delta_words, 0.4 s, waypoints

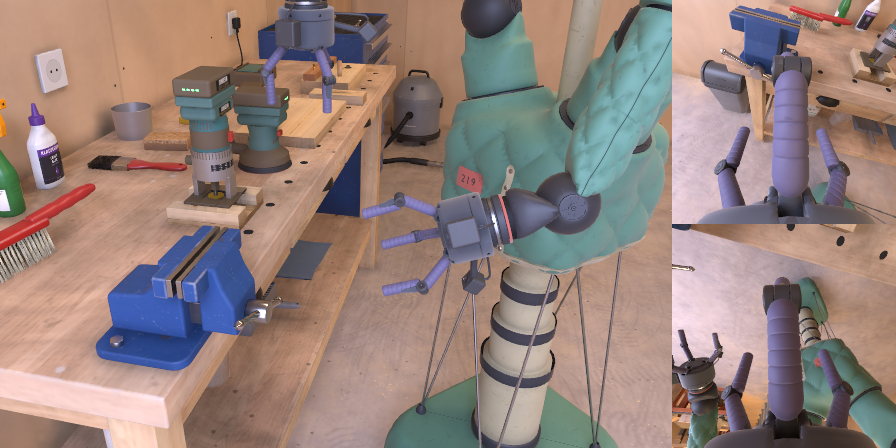R -44 253 929, 0 100 0, -53 0 85, 102. L 52 380 682, -95 32 8, -12 -57 81, 102. Camera 1371, 0 45 89, 100 0 0

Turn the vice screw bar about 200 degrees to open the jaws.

R right 0 tipaway 0 L right 1 up 2 away 1 tipaway 0
